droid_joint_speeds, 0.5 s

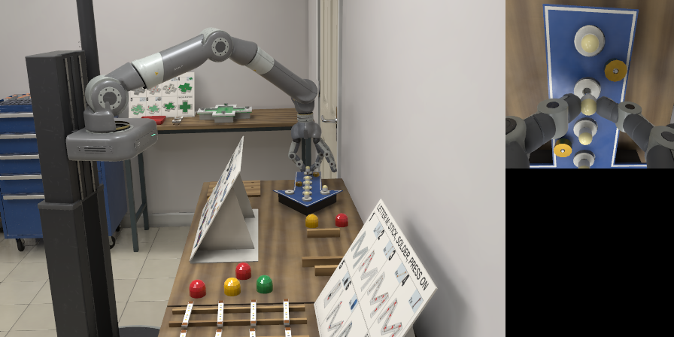R joints -34 64 5 62 -24 62 19, 643 422 93, 5 1 -100, 99 9 5, 12, tips 0 -20 174, 30 95 176, 0 15 176, -30 96 176. Torso joints 862. Base. Camera 873 -1678 700, -20 94 -28, 98 20 -3

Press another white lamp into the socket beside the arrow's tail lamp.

[0.00, 0.05, 0.00, -0.02, 0.01, -0.04, 0.02, 1.00, 0.000, 0.000, 0.000, 0.000, 0.000, 0.000, 0.000, 0.000, 0.000, 0.000, 0.000, 0.000, 0.000, 0.000, 0.000, 0.000]
